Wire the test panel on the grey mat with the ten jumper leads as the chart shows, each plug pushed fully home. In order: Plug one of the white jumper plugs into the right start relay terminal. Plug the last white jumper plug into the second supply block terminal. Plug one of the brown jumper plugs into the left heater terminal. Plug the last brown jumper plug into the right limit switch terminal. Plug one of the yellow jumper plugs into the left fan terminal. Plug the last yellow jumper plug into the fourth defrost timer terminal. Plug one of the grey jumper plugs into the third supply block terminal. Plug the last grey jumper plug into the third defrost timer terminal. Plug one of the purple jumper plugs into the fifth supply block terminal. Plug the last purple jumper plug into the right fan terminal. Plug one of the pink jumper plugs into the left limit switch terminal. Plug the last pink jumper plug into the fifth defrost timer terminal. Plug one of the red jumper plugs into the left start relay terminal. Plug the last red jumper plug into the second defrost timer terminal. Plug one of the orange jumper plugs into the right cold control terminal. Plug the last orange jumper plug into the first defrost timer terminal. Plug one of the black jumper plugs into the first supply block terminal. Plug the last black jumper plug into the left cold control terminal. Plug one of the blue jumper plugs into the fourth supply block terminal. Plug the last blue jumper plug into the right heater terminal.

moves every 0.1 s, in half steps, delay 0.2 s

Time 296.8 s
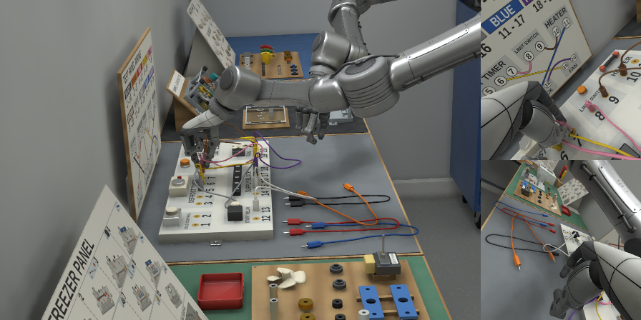C520 R538654716500600500447500415012t516531622i518571624m507547580r489544571e573583821 L467663710499600501596501474000t517461634i517439636m507451568r489453560e561603646

L503506499t505464482
L503506499t505464482
L504506500t505464482
Lt505464482
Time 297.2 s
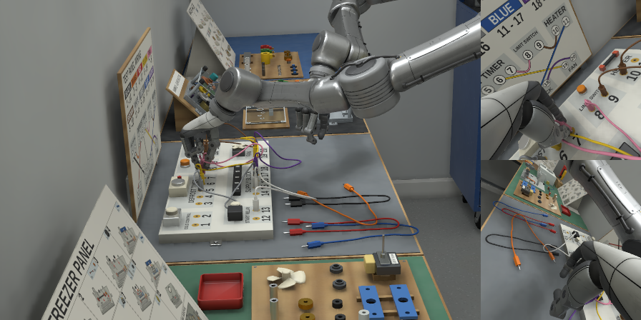C520 R538654716500600500447500415012t516531622i518571624m507547580r489544571e573583821 L467664710499600501596501474000t517461634i517439636m507451568r489453560e561603646

L503504497t504464482
Lt504464482
Lt504464482
L503506497503500499500t504464482
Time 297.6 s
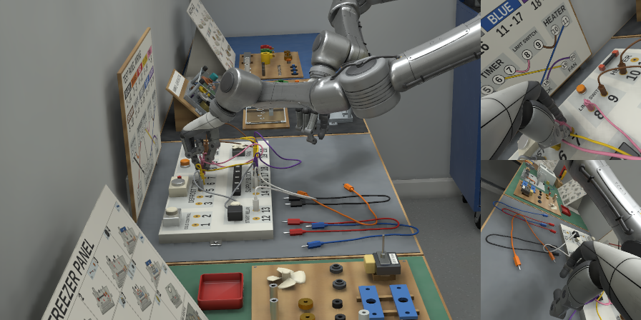C520 R538654716500600500447500415012t516531622i518571624m507547580r489544571e573583821 L467665710499600501596502474000t517460634i517439636m507451568r489453560e561603647

L504512495504500500500t504464482
L504516495504500501500t504464482
L504516495t504464482
L505518498t504464482
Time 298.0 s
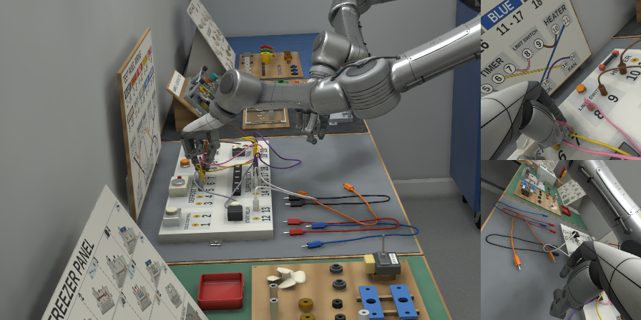C520 R538654716500600500447500415012t516531622i518571624m507547580r489544571e573583821 L467665710499600503596502474000t517460634i517439636m507451568r489453560e562604646

R501500498 L503522497501500498500t504464483
Lt504465483
L503516497t504464483
Lt504464482
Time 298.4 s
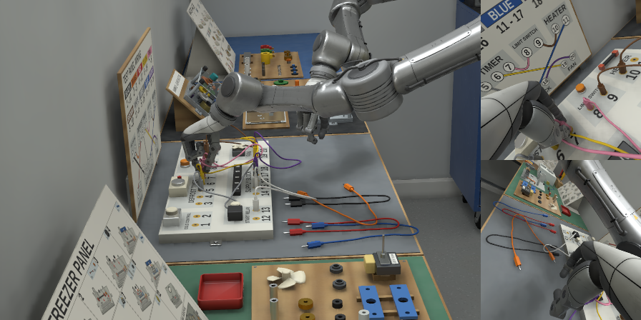C520 R538654716500600500447500415012t516531622i518571624m507547580r489544571e573583821 L467667710498600504596503473000t517460633i517439636m507451568r489453560e562605647

Lt504464482
Lt504464482
Lt504464483
Lt504465482
L503508497t503470487i506533483m500501501r500501501
L503500497t501487495i503515493m500499504r500502505
L503498497t499504500i499496499m499501509r500504508
Lt498508500i498492499m499501506r500501506
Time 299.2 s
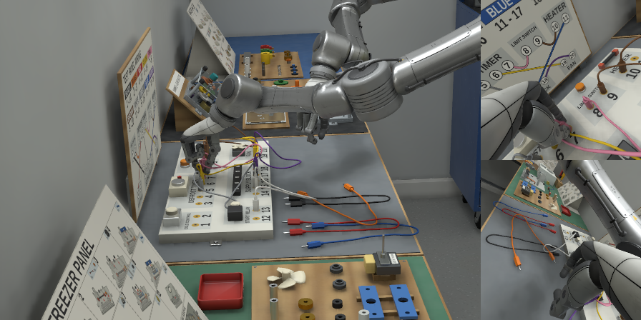C520 R538654716500600500447500415012t516531622i518571624m507547580r489544571e572584821 L467667710498600504596502473000t517460634i518439636m507452568r489453561e562605647

L504496500t499508501i498491500m500500503r500501506
L507492505t499507501m500500502
L508482512t499505501i500498500
L509472521t499504501m500500502
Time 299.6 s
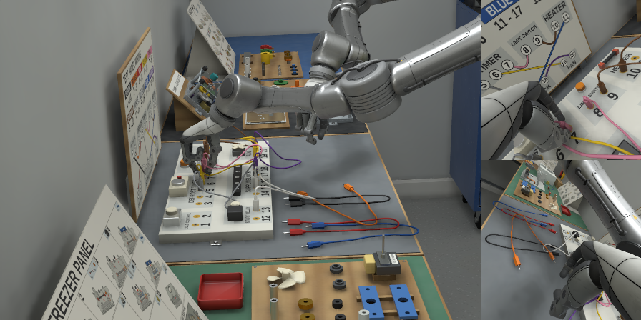C520 R538654716500600500447500415012t516531622i518571624m507547580r489544571e573584821 L467667710499600504596502474008t516466634i517432635m507452576r489456569e562605646

L510458530m500500502
L514446535t500499500e490472515
L513432528t501497499e486464508
L506420511m500501501e485460499
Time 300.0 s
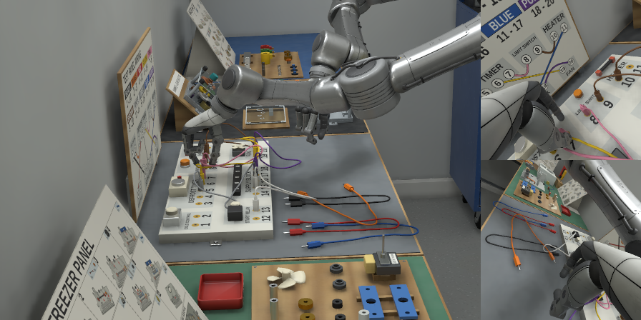C520 R538654715500600500447500415012t516531622i518571624m507547580r489544571e573583821 L468662714499600504596502474015t515472635i517430635m507452578r489457571e561603647

L503424499e487462495
L503434497t500499500
L503456497
L503480499
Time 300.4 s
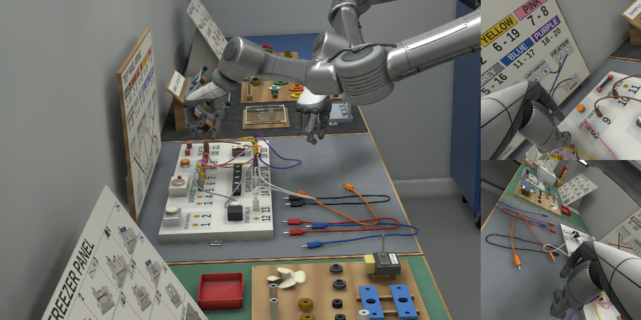C520 R538654716500600500447500415012t516531622i518571624m507547580r489544571e573584821 L469646718498600504596503474011t515469634i517430635m507453580r489457571e558595646

hold
hold
hold
B500506500
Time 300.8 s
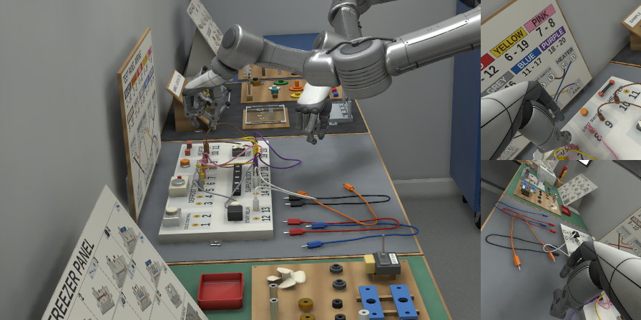C520 R538654716500600500447500415012t516531622i518571624m507547580r489544571e573584821 L469641718499600504596502474011t515468634i517430635m507453580r489457571e557593645

B500519500
B500530500
B500530500
B500519500
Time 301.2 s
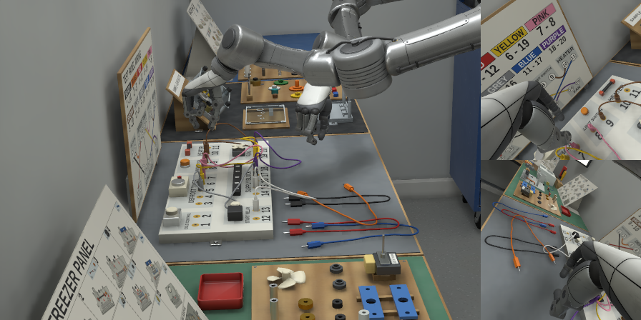C520 R538654713500600499447499415012t516531622i518571624m507547580r489544571e572584817 L469641716499600503596502473011t515468634i517430635m507453580r489457571e557593641

hold
hold
hold
hold
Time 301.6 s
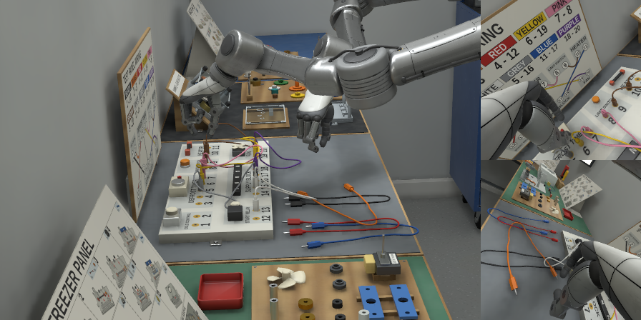C520 R538654701500600501447501415012t516531622i518571624m507547580r489544571e572583808 L469641703499600505596502474011t515468634i517430635m507453580r489457571e557593632

hold
hold
hold
hold
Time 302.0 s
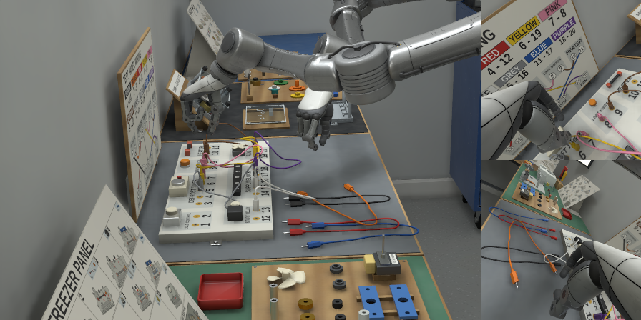C520 R538654705500600500447500415012t516531622i518571624m507547580r489544571e573584809 L469641707499600503596502473011t515468634i517430635m507453580r489457571e557593633

hold
L506494496
L518476475506498502500
L536458450513498505500
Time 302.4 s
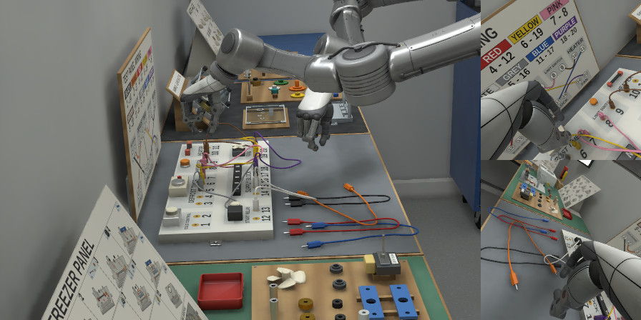C520 R538654704500600500447500415012t516531622i518571624m507547580r489544571e573584809 L469641706499600504596502473011t515468634i517430635m507453580r489457571e557593633

L557456425521496506500
R502496494 L569462409525496507500
R500486489500498500500 L575470400527496508500
R494478476500494500500 L575474400527494508500e571532371
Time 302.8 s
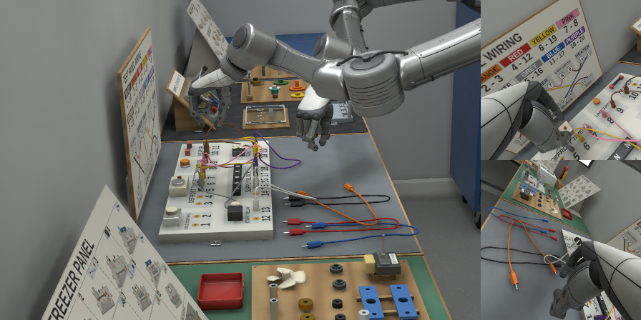C520 R538654704500600500447500415012t516531622i518571624m507547580r489544571e572584809 L476634697495599512597508476011t515468634i517430635m507453580r489457571e561595616

R484480453500488500500 L577478399525492507500e582526377
R476488429500482500500 L577482399525492507500
R471496409500478500500 L577486399527492508500
R466504399502474501500 L579488400527492508500
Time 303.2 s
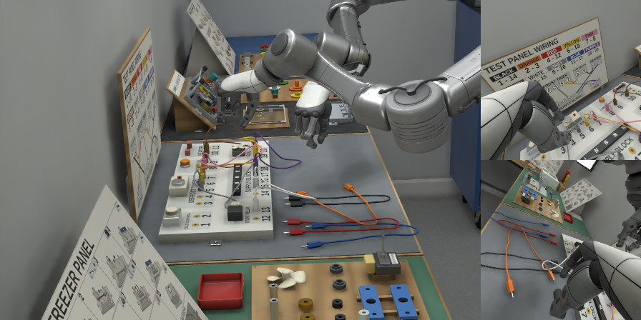C520 R536651698500600500451500413012t516531622i518571624m507547580r489544571e569580804 L492628677486594530597520483011t515468634i517430635m507453580r489457571e577603587

R466510399499474502500 L579490400527492508500
R466514399499474502500 L579494402527490508500
R467518402499474502500e470482373 L580498404525490507500
R464520403499474502500e482490375 L579502406525490507500
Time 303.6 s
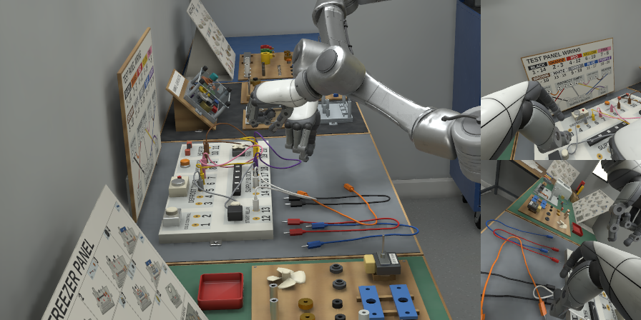C520 R529652677501600500468501405012t516531622i518571624m507547580r489544571e559576783 L508624656477585547595529494011t515468634i517430635m507453580r489457571e602609566

R464524405499474502500 L571510416523490507500
R464526403499474502500 L559516430519490505500
R467528408499474502500 L539520453511494504500
R471532418497476501500 L522522476506498502500
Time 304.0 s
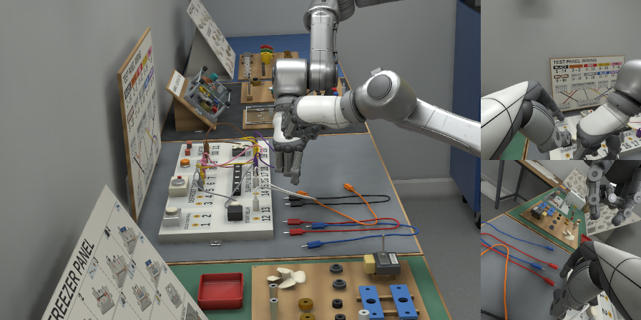C520 R521657655501600501488501401012t516531622i518571624m507547580r489544571e555575755 L524624636468574559593535508011t515468634i517430635m507453580r489457571e632612554

R481534443497484501500 L510514491
R491530467499490502500
R497516486
R503504499
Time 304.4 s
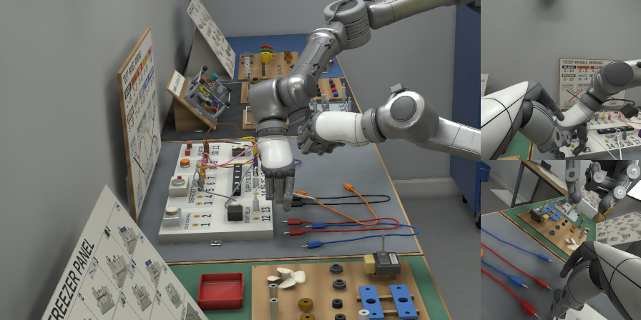C520 R515664637501600500505500400012t516531622i518571624m507547580r489544571e560588729 L529628629464570562592536513011t515468634i517430635m507453580r489457571e644615553

hold
hold
hold
hold
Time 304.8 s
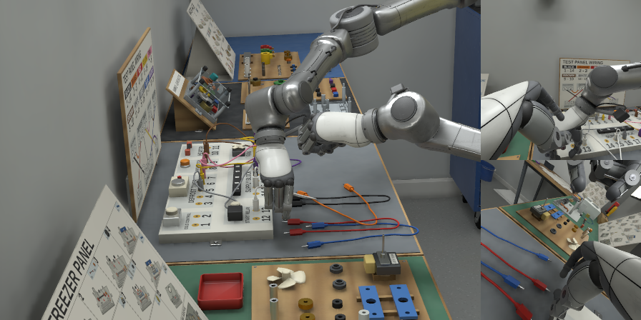C520 R514667635500600500507500400012t516531622i518571624m507547580r489544571e563590724 L529628629464570562592536513011t515468634i517430635m507453580r489457571e644615553

R505498504 L503498503
R506496507 L502498505
hold
hold
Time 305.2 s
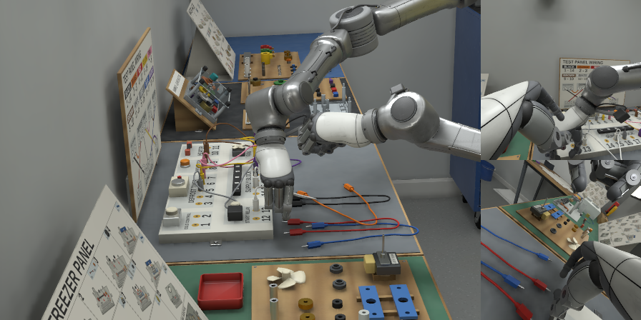C520 R514667635500600500507500400012t516531622i518571624m507547580r489544571e563590724 L529628629464570562592536513011t515468634i517430635m507453580r489457571e644615553

hold
hold
R515518501
R523536502 L503498503
R520542503
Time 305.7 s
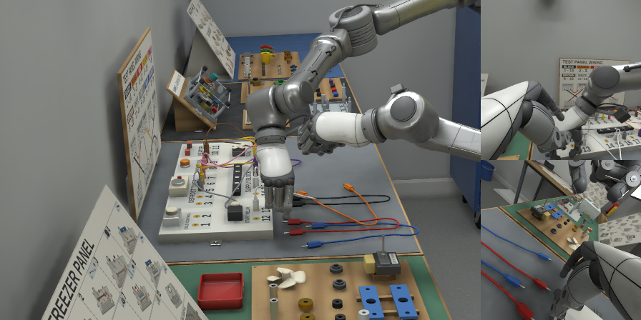C520 R514667635500600500507500400012t516531622i518571624m507547580r489544571e562590725 L529628629464570562592536513011t515468634i517430635m507453580r489457571e644615553

R514536503e513520482
R510528502
R506516502
R503508503
